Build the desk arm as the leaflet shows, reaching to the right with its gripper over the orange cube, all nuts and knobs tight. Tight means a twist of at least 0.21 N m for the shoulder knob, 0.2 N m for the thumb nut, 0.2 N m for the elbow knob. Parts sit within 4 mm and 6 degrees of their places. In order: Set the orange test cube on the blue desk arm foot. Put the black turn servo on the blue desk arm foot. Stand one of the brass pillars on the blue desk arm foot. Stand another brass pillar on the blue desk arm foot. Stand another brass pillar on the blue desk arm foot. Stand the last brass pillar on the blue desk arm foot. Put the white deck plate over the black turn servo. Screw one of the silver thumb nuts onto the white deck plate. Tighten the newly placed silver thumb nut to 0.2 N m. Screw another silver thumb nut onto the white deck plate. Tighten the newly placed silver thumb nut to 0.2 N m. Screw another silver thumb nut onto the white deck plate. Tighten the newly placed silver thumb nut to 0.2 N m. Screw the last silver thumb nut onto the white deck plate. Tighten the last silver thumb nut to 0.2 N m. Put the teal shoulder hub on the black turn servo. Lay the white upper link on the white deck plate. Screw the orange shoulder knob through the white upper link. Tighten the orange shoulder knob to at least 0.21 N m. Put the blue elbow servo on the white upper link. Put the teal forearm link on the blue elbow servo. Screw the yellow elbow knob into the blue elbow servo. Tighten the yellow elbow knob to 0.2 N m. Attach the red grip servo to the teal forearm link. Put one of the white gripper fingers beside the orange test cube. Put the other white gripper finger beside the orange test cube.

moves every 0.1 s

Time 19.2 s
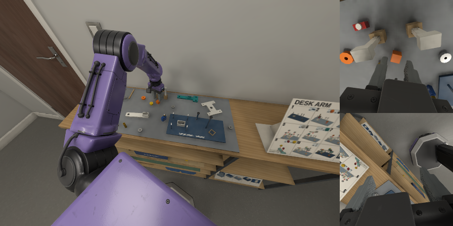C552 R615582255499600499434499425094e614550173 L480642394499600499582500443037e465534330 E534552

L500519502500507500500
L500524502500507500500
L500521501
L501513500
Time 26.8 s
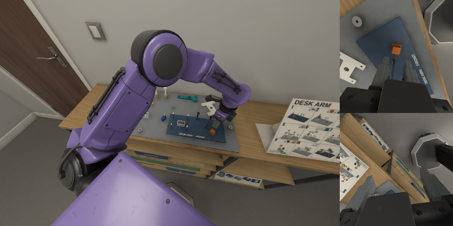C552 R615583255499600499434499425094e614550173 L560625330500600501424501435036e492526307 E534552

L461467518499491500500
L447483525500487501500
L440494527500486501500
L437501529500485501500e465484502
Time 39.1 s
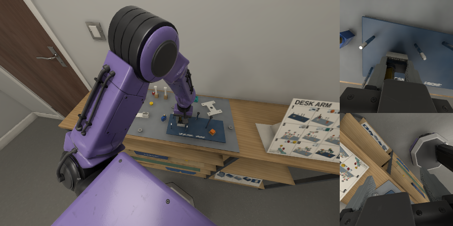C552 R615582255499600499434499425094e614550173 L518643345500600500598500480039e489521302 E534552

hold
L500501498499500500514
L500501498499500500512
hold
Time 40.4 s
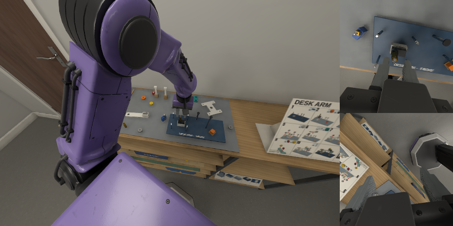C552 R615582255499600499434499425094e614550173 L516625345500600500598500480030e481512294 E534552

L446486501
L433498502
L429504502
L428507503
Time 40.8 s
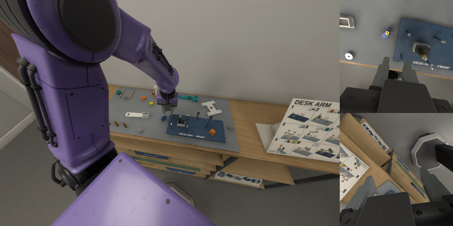C552 R615582255499600499434499425094e614550173 L499622346500600499598500480030e468507293 E534552

L429507502
L429507502
L429508502
L428509502
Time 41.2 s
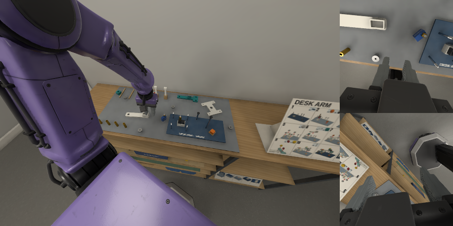C552 R615582255499600499434499425094e614550173 L471624347501600499598499480030e456505295 E534552

L428509502
L428508502e475502505
L428507502e480503506
L428507503e482505508
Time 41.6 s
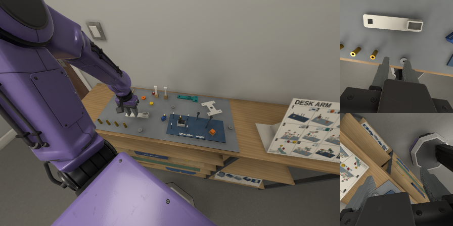C552 R615582255499600499434499425094e614550173 L447627349501600499598499480030e445506297 E534552

L428507503e479506510
L427507503e477508512
L426507503e476510513
L426508503e479512517
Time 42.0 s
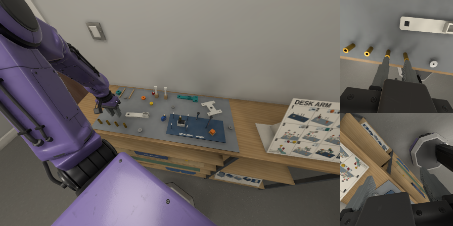C552 R615582255499600499434499425094e614550173 L422630350501600499598499480030e437508300 E534552

L428508503e483515521
L431509503e487517525
L437511504e489519526
L454514503e492518525
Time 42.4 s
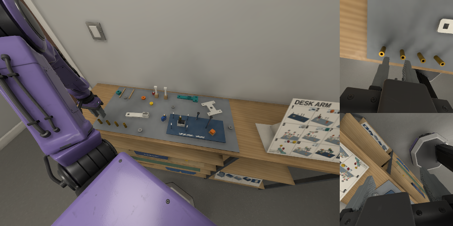C552 R615582255499600499434499425094e614550173 L399633352501600499598499480030e431514308 E534552

L472517502e496516522
L488513501e500510514
Le501505507
hold
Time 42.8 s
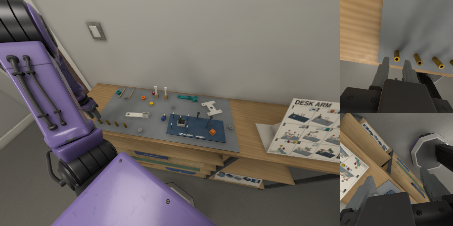C552 R615582255499600499434499425094e614550173 L392638352500600499598500480030e430518313 E534552

hold
hold
L500508500e502504507
L500515500e501509512
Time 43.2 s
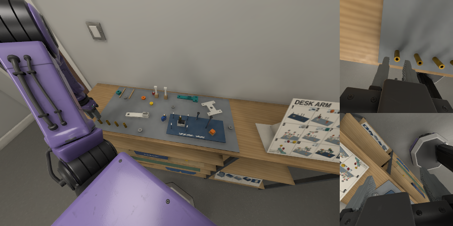C552 R615582255499600499434499425094e614550173 L392638352500600499598500480030e430518314 E534552

L500522500e498513514
L500522500e494513512
L500520500
L500515499
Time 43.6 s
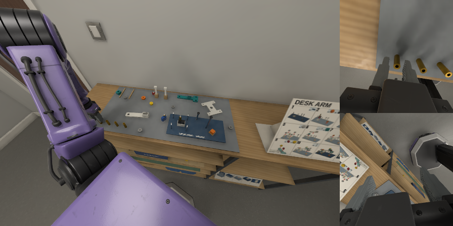C552 R615582255499600499434499425094e614550173 L392645352500600499598500480030e429523318 E534552

L500509500
L501504500
hold
hold
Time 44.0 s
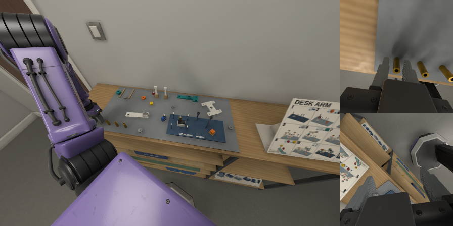C552 R615583255499600499434499425094e614550173 L392648352500600499598500480030e428524319 E534552

hold
L499500499500500500470
hold
hold
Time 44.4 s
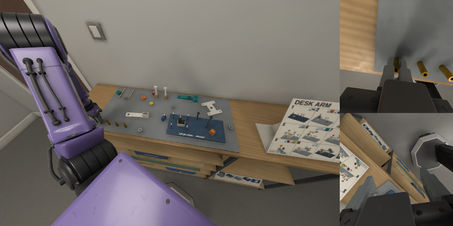C552 R615583255499600499434499425094e614550173 L392648352500600499598500480013e427524319 E534552

hold
L500493500
L500482500
L500472500
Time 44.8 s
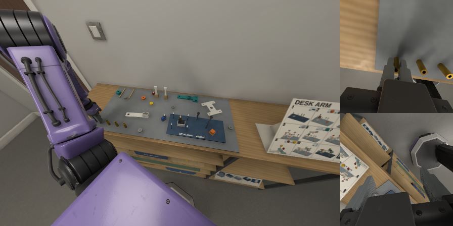C552 R615582255499600499434499425094e614550173 L392645352500600499598500480013e428523318 E534552

L500470500
L500477500
L500488500
hold
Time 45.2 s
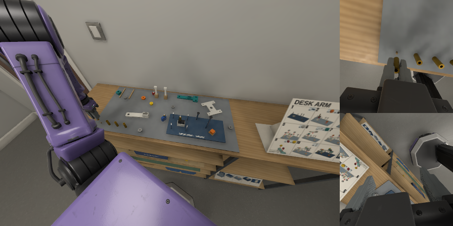C552 R615583255499600499434499425094e614550173 L392637352499600499598500480013e432518315 E534552

hold
hold
hold
L509489500e513494497
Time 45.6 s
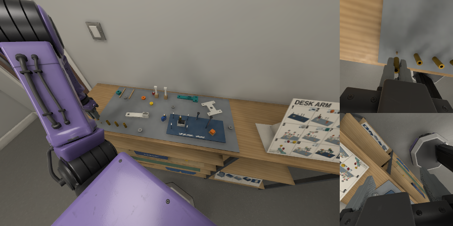C552 R615582255499600499434499425094e614550173 L392637352500600499598500480013e432518315 E534552

L520481501e528489496
L540479502e542485493
L556484502e546486491
L567489501
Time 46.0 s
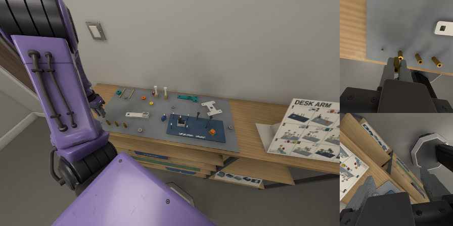C552 R615582255499600499434499425094e614550173 L406631353499600499598501480013e444514313 E534552

L570491501
L570492501
L570492502
L570492502
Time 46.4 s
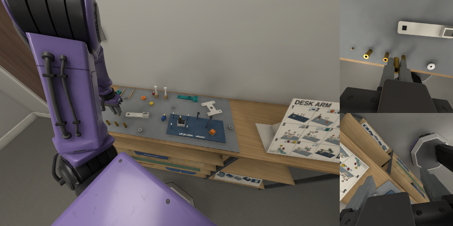C552 R615582255499600499434499425094e614550173 L427628352499600499598501480013e460510306 E534552

L570492502e541498478
L570491501e540500476
L570491501e536501475
L570490501e529500475
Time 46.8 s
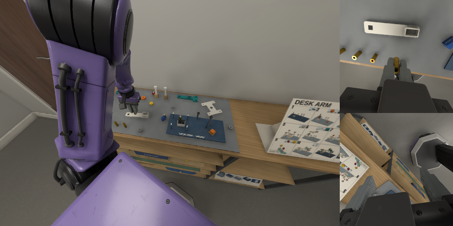C552 R615582255499600499434499425094e614550173 L454625352499600499598501480013e474510298 E534552

L571490502
L571490502e519501480
L571491503e509500485
L571490503e500497492
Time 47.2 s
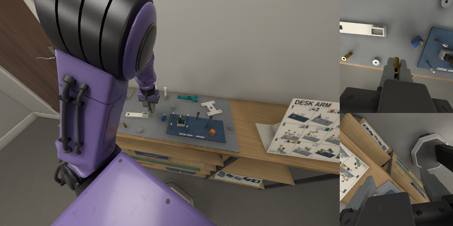C552 R615582255499600499434499425094e614550173 L479622353498600499598501480013e482511290 E534552

L570490503e495497499
L570489504e496498504
L571489504e499502507
L571489503e501505511
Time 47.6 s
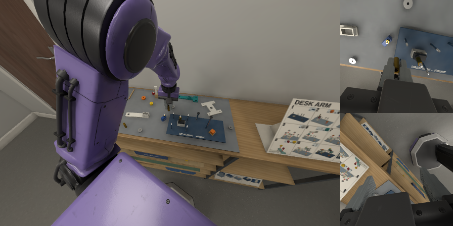C552 R615583255499600499434499425094e614550173 L500619353499600499598501480013e482511290 E534552

L571491503e505508514
L566500502e508512519
L559510502e512515523
L541520501e509516524
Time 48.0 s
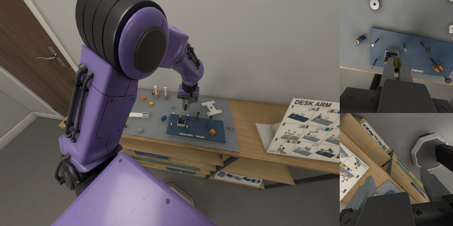C552 R615582255499600499434499425094e614550173 L525619353499600499598501480013e485515296 E534552

L524525502e508514520
L509523502
L502517501
L500509500
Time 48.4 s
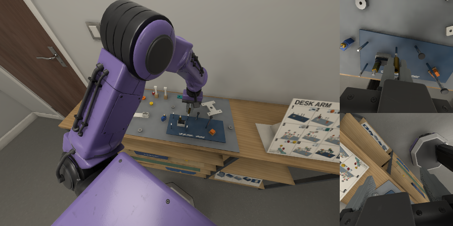C552 R615582255499600499434499425094e614550173 L529626353499600499598500480013e487519301 E534552

L499504500
hold
hold
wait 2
L500502500
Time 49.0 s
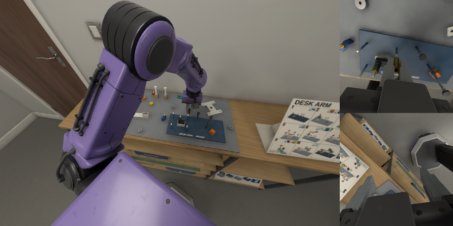C552 R615582255499600499434499425094e614550173 L529628353500600499598500480013e488519302 E534552

L501505500
L501508500
L500509500
hold
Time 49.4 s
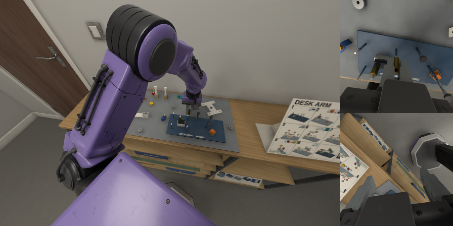C552 R615582255499600499434499425094e614550173 L529630353500600499598500480013e488520302 E534552

hold
L500501500
hold
hold
L500503500
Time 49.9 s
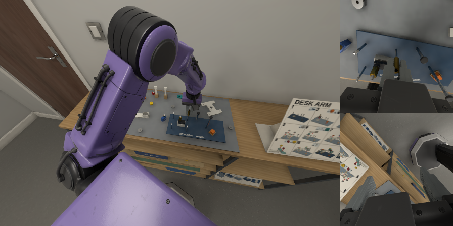C552 R615582255499600499434499425094e614550173 L529631353500600499598500480013e489521303 E534552

L500506500
L499508500
L499506500
L499504500
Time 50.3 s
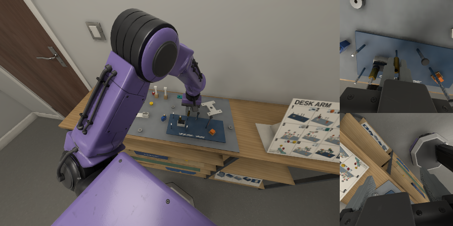C552 R615582255499600499434499425094e614550173 L529633353500600499598500480013e489522304 E534552

L501503499
hold
L502501499
L502501500
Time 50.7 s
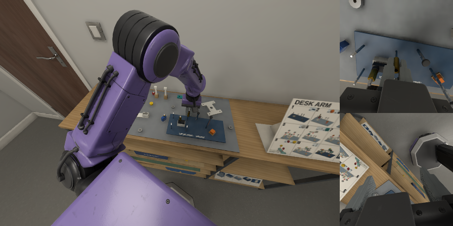C552 R615582255499600499434499425094e614550173 L529634353499600499598500480013e490522304 E534552

hold
L501503500
L500504500
L499504500
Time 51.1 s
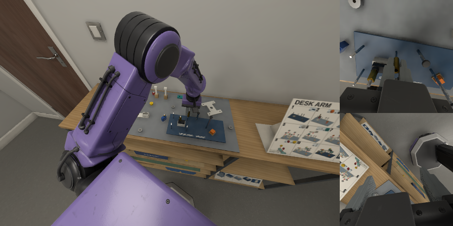C552 R615582255499600499434499425094e614550173 L529635353499600499598501480013e490523304 E534552

hold
hold
hold
L500511500
L500521500
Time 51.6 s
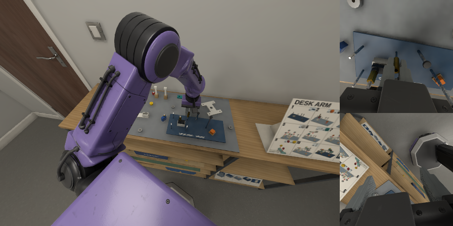C552 R615582255499600499434499425094e614550173 L529636354500600499598500480013e490523305 E534552

L500526500
L500523500
L500517500
L500513499
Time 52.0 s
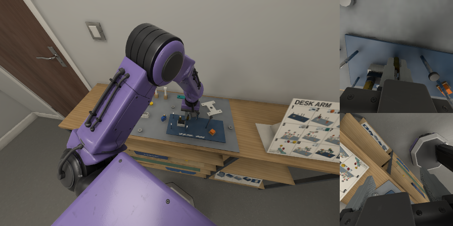C552 R615582255499600499434499425094e614550173 L529644353499600499598500480013e493527308 E534552

hold
L500504500500500500514
L500503500500500500512
hold
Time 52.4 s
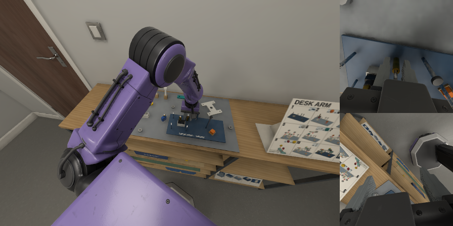C552 R615582255499600499434499425094e614550173 L529646353499600499598500480027e493528309 E534552

hold
L499497499
L499486499
L499473500
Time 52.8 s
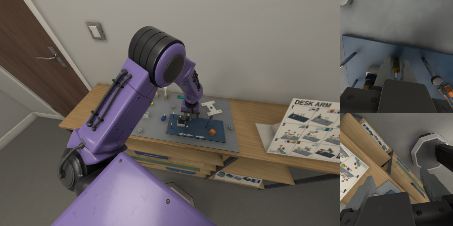C552 R615582255499600499434499425094e614550173 L529645353500600499598500480025e493528308 E534552

L500462501
L499457500
L496456499
L489458499500500500505
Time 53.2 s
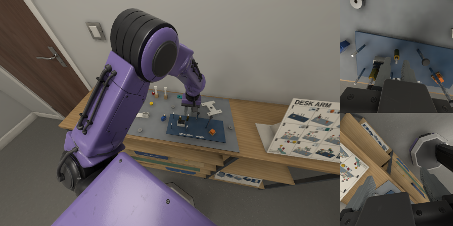C552 R615582255499600499434499425094e614550173 L528631353500600500598500480025e488520303 E534552

L473466499
L455477498
L441490497
L434500497
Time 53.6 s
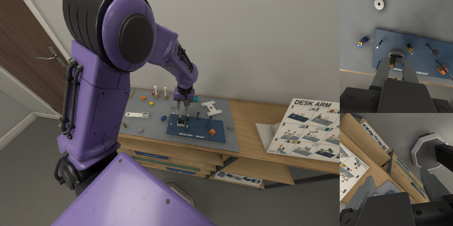C552 R615583255499600499434499425094e614550173 L518622353500600500598500480030e478512299 E534552

L431506497
L429508497
L429508496
L428508496
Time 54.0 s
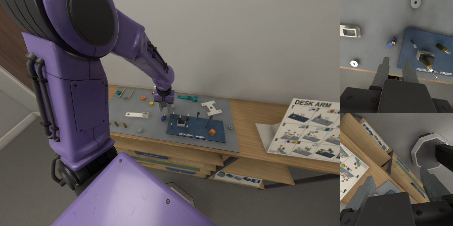C552 R615583255499600499434499425094e614550173 L492624352500600500598499480030e466508299 E534552

L428508495
L428508495
L428508495
L427508496
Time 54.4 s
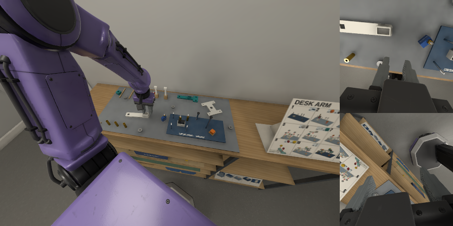C552 R615582255499600499434499425094e614550173 L467626351501600500598499480030e453506299 E534552

L427508496e472501500
L427507496e482502501
L427508495e490503505
L427508496e492504509
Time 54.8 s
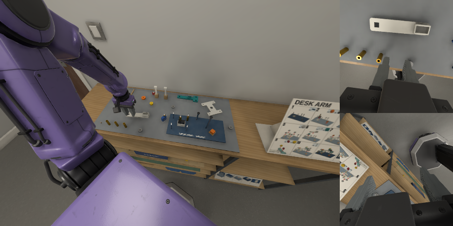C552 R615582255499600499434499425094e614550173 L442629350501600499598499480030e444507299 E534552

L427508496e491507513
L428508497e490509516
L431508497e491511519
L438510498e491513522
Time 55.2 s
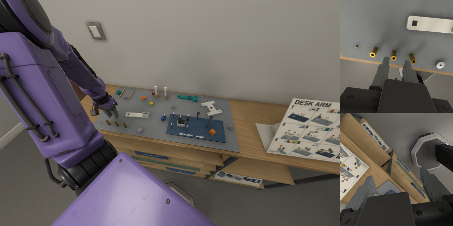C552 R615582255499600499434499425094e614550173 L418632349501600499598499480030e439509304 E534552

L455514499e494514523
L473516500e497514522
L488513500
hold
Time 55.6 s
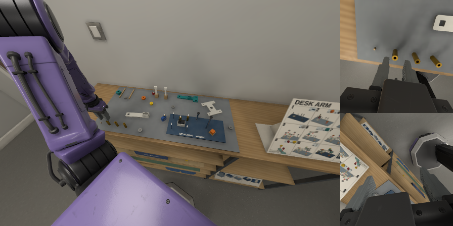C552 R615582255499600499434499425094e614550173 L406637349501600499598499480030e438514311 E534552

L499501500500500501500
hold
hold
L500508501
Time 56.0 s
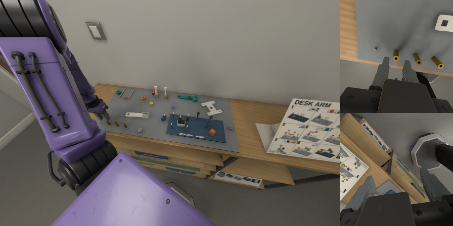C552 R615583255499600499434499425094e614550173 L406638349500600499598500480030e438514312 E534552

L500516501
L499522501
L499522501
L499519501
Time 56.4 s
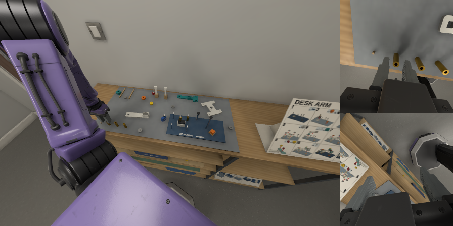C552 R615583255499600499434499425094e614550173 L406644349500600499598500480030e435518315 E534552

L500515500
L500510500
hold
L500501500
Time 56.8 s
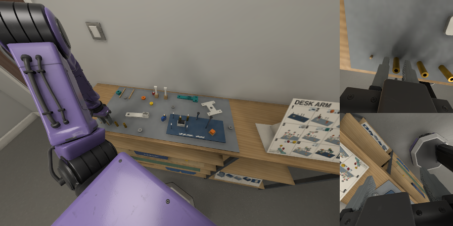C552 R615583255499600499434499425094e614550173 L406648350500600499598500480030e433520317 E534552

hold
L500499500500500500470
hold
L500500500
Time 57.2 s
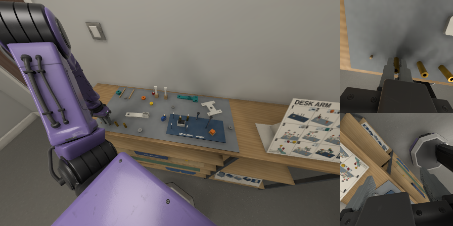C552 R615583255499600499434499425094e614550173 L406648350500600499598500480013e433520317 E534552

hold
L500498500
L500488500
L500477500
L500471499
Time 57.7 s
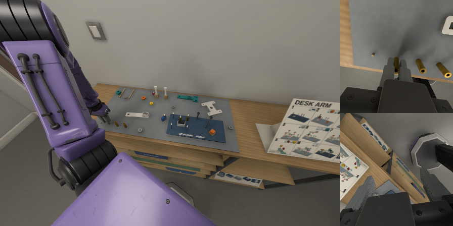C552 R615582255499600499434499425094e614550173 L406645350500600499598500480013e435518315 E534552

L500473499
L500482499
hold
hold
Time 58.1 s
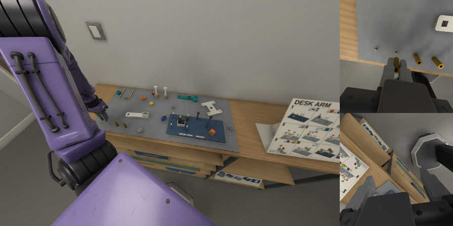C552 R615583255499600499434499425094e614550173 L406637349500600499598500480013e437514312 E534552

hold
hold
L508490501
L518482502e525491493
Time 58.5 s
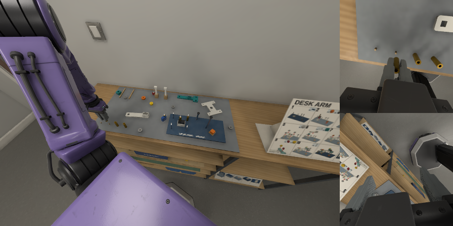C552 R615582255499600499434499425094e614550173 L407636350500600499598500480013e438514311 E534552

L537480505e541490492
L554485505e547492492
L565491507e546494489
L568493507e543495487
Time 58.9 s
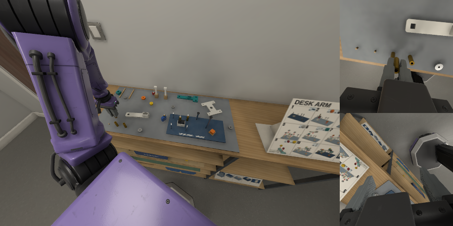C552 R615583255499600499434499425094e614550173 L422631351499600499598501480013e453511308 E534552

L567493507
L568493507
L568493507
L569493506
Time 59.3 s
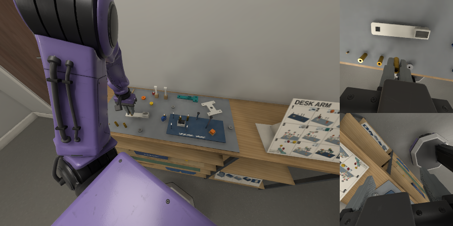C552 R615582255499600499434499425094e614550173 L448628353499600499598501480013e467510302 E534552

L568493506
L568493506
L568493507
L569493507
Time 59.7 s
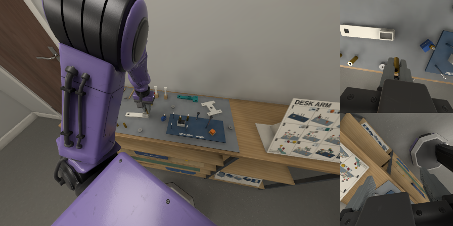C552 R615582255499600499434499425094e614550173 L469626355499600499598501480013e479511296 E534552

L570492507e515504492
L569492507e508503497
L567492507e501502503
L562494507e500503508
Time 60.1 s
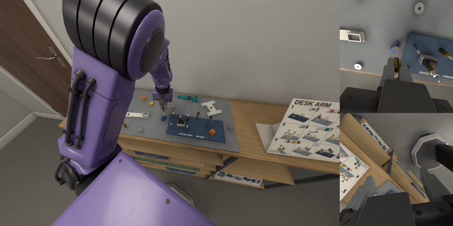C552 R615583255499600499434499425094e614550173 L493624356499600499598501480013e484513294 E534552

L549500506e501505510
L534507504
L518512502
L507512501
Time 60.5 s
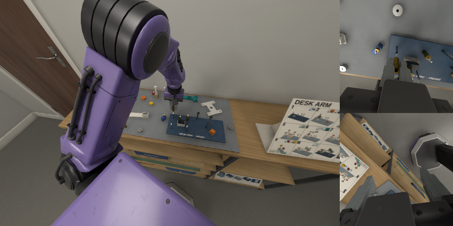C552 R615582255499600499434499425094e614550173 L507626357499600499598501480013e485515297 E534552

L501508501
hold
hold
hold
L500502500
